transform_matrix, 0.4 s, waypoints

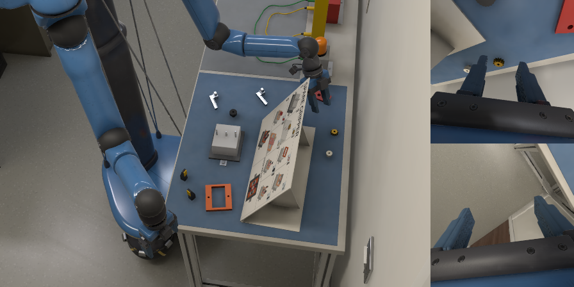R 533 -397 158, 0 0 -100, 0 100 0, 94. L 574 358 76, 44 -14 -89, 19 98 -6, 46. Base. Camera 1196 -787 1682, -41 40 -82, 75 65 -6
right matrix: -1.000 0.000 0.000 0.533 0.000 1.000 0.000 -0.397 0.000 0.000 -1.000 0.158; gripper: 0.094
left matrix: -0.879 0.194 0.436 0.574 0.147 0.979 -0.140 0.358 -0.454 -0.059 -0.889 0.076; gripper: 0.046
base: 0.000 0.000 0.000

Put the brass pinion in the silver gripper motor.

right matrix: -1.000 0.000 0.000 0.533 0.000 1.000 0.000 -0.397 0.000 0.000 -1.000 0.157
left matrix: -0.726 0.481 0.491 0.650 0.393 0.877 -0.277 0.338 -0.564 -0.008 -0.826 0.042
